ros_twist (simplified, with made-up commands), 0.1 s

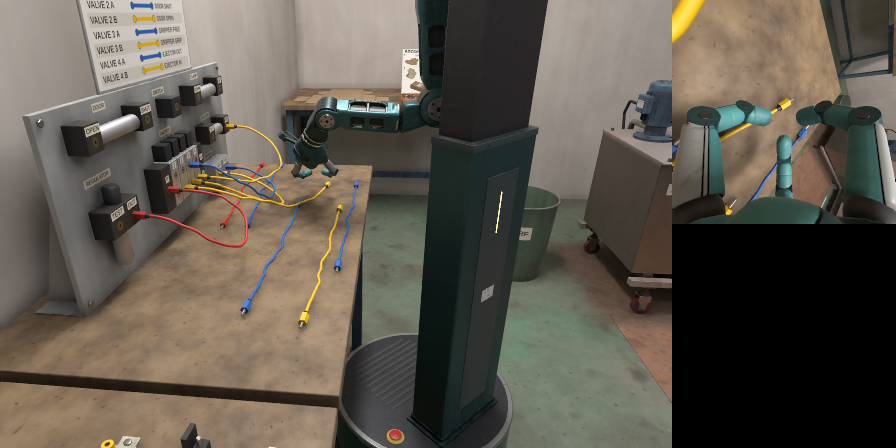R 362 102 873, 49 -52 -70, -33 -85 40, 32, tips 0 -24 137, 21 12 137, -21 12 137. Base. Camera -690 864 1290, 71 -56 -42, -62 -78 -2

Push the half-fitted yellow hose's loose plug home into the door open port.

twist: {linear: {x: 0.022, y: -0.081, z: -0.051}, angular: {x: 0.21, y: 0.05, z: -0.45}}
gripper: {position: 0.032}
thumb: {thumb_x: 0.000, thumb_y: 0.000, thumb_z: 0.000}
index: {index_x: 0.000, index_y: 0.000, index_z: 0.000}
middle: {middle_x: 0.000, middle_y: 0.000, middle_z: 0.000}
cmd_vel: {linear: {x: 0.000, y: 0.000}, angular: {z: 0.00}}
